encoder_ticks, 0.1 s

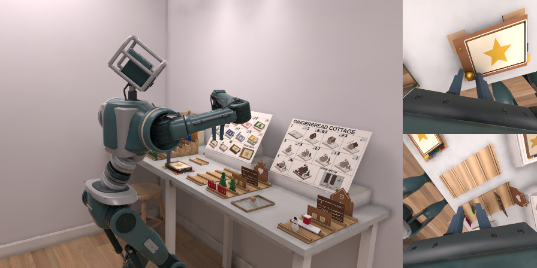R joints 106 30 -90 98 -76 96 -3, 443 -95 231, 0 0 -100, 95 -31 0, 28. L joints 59 62 -69 121 -105 91 24, 374 249 43, 0 -2 -100, -55 -84 1, 29. Torso joints 352. Base. Camera -619 -1310 574, 61 77 -20, 79 -61 3
3250,2388,1027,3165,1189,3142,2015,28,2716,2749,1264,3429,850,3081,2316,29,352,0,0,2048

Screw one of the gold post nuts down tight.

3250,2388,1027,3166,1189,3142,2015,28,2715,2749,1264,3429,848,3080,2317,29,352,0,0,2048
